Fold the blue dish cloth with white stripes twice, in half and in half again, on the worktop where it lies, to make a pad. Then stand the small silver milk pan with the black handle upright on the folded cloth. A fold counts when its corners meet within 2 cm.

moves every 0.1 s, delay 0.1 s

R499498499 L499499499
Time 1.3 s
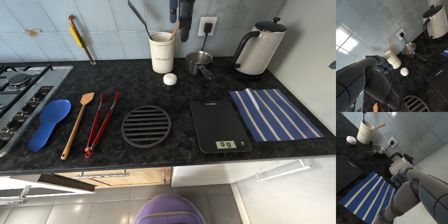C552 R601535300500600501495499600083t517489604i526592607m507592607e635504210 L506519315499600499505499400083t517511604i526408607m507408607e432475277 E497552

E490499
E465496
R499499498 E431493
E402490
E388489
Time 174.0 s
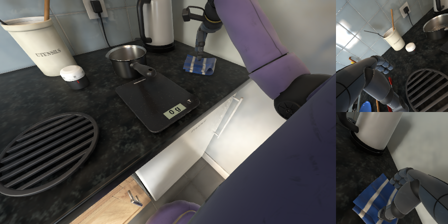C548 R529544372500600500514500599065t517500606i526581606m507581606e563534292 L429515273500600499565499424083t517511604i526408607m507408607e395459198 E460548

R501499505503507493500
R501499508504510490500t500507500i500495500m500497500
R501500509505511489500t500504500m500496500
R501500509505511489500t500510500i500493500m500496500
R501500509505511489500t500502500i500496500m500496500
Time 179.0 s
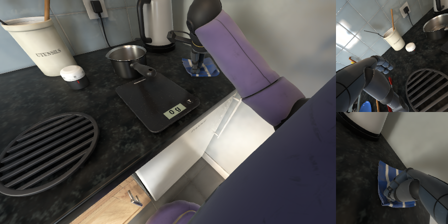C548 R525555358500600500539500592000t517539606i526540607m507540607e560539281 L429515273500600499565499424083t517511604i526408607m507408607e395459198 E460548

R510500492499484500500
R509500493499486500500
R508500495500488500500
R506499496500491500500
R505500497500494500500
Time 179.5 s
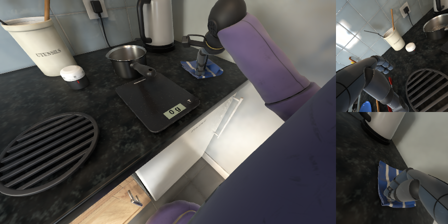C549 R531559354500600500515500599000t517539606i526540607m507540607e573544277 L430519273500600499564499423083t517511604i526408607m507408607e396463198 E460548

R503500498500497500500
hold
hold
R500495500t504529484
R500490501t503525487i500484488m500491494
R498483504501502499500t501506496i500500496m500504498
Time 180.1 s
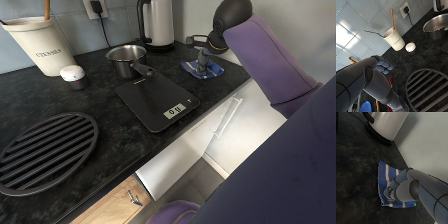C549 R532558353500600500511500599000t517539606i526540607m507540607e575544276 L430519273500600499564499423083t517511604i526408607m507408607e396463198 E460548

R495479506503506499500t500499499i500503499m500504499
R493482508505510498500t500484500i500515500m500514500
R493489509506514497500t500492500i500506500m500506500
R493495509507516496500t500484500i500514500m500513500
R494497508508517496500t500495500i500504500m500504500
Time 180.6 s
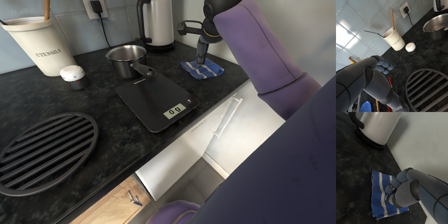C549 R529551357503600505524494597006t517530606i526551606m507551606e568543281 L430519273500600499564499423083t517511604i526408607m507408607e396463198 E460548

R494498508508517497500t500491500i500508500m500508500
R494499509507517497500t500495500
R494499509507517496500t500495500i500505500m500505500
R494498508508516496500t500496500i500504500m500504500e481493510
R494498508508516497500i500502500m500502500
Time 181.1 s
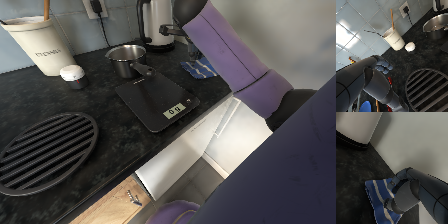C549 R526550363514598516552479583025t517520605i526561606m507561606e557541284 L430519273500600499564499423083t517511604i526408607m507408607e396463198 E460548

R495499509507517497500t500497500i500502500m500502500
R494499509507517496500
R493499509508516496500t500498500i500502500m500502500
R494498509508516497500
R494499508507516497500t500498500i500502500m500502500
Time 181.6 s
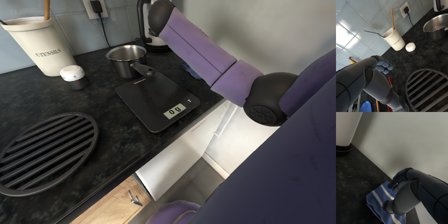C548 R522546369525594522571466562031t516517605i526563606m507563606e544532290 L429515273500600499565499424083t517511604i526408607m507408607e395459198 E460548

R494499509507516496500
R494498509507516496500
R496498507506513497500
R497498504505510499500
R499498502
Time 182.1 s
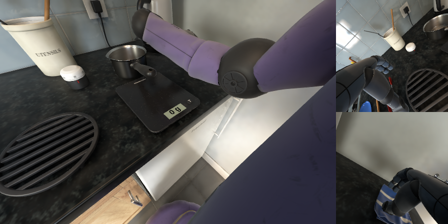C548 R518546374539589525583455534035t516515605i526566607m507566607e532522297 L429515273500600499565499424083t517511604i526408607m507408607e396459198 E460548

R500498500501501500500
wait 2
R501499499
hold
R498502500501499503500
R495505501502497507500
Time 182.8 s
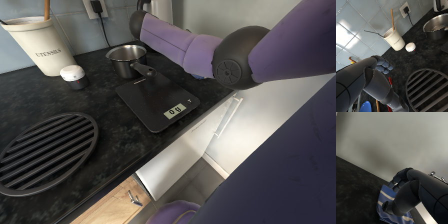C548 R518546375541588526584453527035t516515605i526566607m507566607e530519298 L429515273500600499565499424083t517511604i526408607m507408607e396459198 E460548

R494506501502496508500
R494507501502495508500
R495508501502496507500
R497508501502498505500
R499508500501499503500
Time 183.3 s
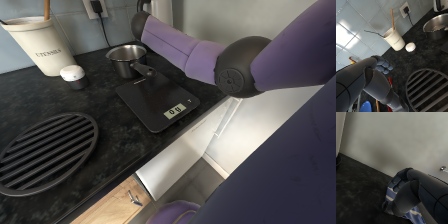C548 R514551376527591531588463531035t516515605i526566607m507566607e531522296 L429515273500600499565499424083t517511604i526408607m507408607e395459198 E460548

R501508499
R501504499
hold
Rt501499500
hold
Rt501500500
R502499499t501504500i500497500m500498500
R502498499501499500500t501510499i500493498m500496499
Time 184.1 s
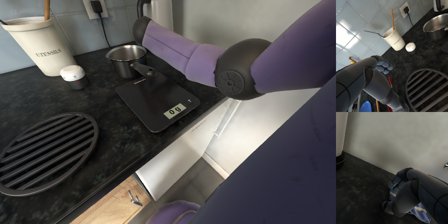C548 R513554376525592532588465532034t516516605i526566607m507566607e531522296 L429515273500600499565499424083t517511604i526408607m507408607e396459198 E460548

R504498498t501519496i500487496m500493498
R505498498t501520495i500486496m500492498
R505498498t502518494i500486496m500493499
R504499498t499489503i500503502m500503502
hold
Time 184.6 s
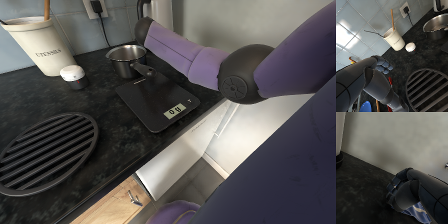C548 R515554376524591533588465532001t518537601i526553604m507553604e533524295 L429515273500600499565499424083t517511604i526408607m507408607e395459198 E460548

hold
Ri500503501m500503501
hold
R501498499
Rt500502500
R501497499t501506499i500497499m500499499
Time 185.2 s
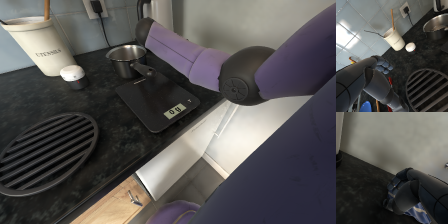C548 R515554376524591533588465532023t516521605i526560606m507560606e533524294 L429515273500600499565499424083t517511604i526408607m507408607e396459198 E460548

R501497498t500505500i500496500m500496500
R500497497t500504500i500496500m500496500
R499498497i500496501m500496501
R497499497t500503500i500496500m500496500
R497499497t500503500i500495500m500495500
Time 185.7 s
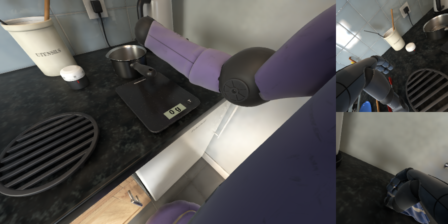C548 R515553375524591533588465532014t517526605i526556606m507556606e533525294 L429515273500600499565499424083t517511604i526408607m507408607e395459198 E460548

R498499498t500503500i500495500m500495500
Rt500503500i500495500m500495500
Rt500503500i500495500m500495500
Rt500504500i500495500m500495500
Rt500498500i500495500m500495500
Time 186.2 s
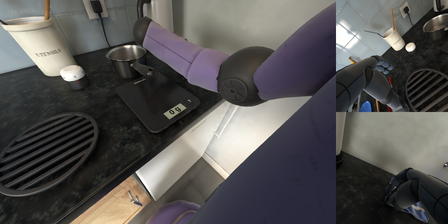C548 R514553375524591533588465532003t517530605i526549606m507549606e532524294 L429515273500600499565499424083t517511604i526408607m507408607e396459198 E460548

Ri500495500m500495500
Ri500495500m500495500
Rt500504499i500499499m500500499
Rt501511497i500496497m500499498
Rt501517495i500493495m500497497
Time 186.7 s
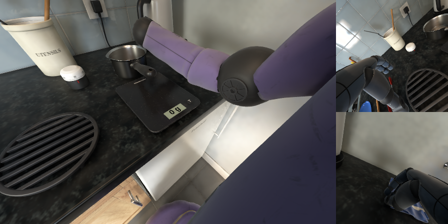C548 R514553375524591533588465532000t517529605i526542607m507542607e532524294 L429515273500600499565499424083t517511604i526408607m507408607e396459198 E460548

Rt501515495i500492495
hold
hold
R501495498i500492496
R503491497
R504488497499499501500
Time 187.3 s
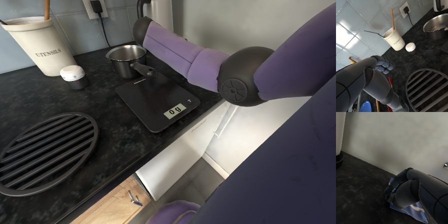C548 R514553375524591533588465532000t518534605i526543606m507543606e532524294 L429515273500600499565499424083t517511604i526408607m507408607e396459198 E460548

R506487498499497501500
R506488498499496501500
R506490497499495502500
R505492497
hold
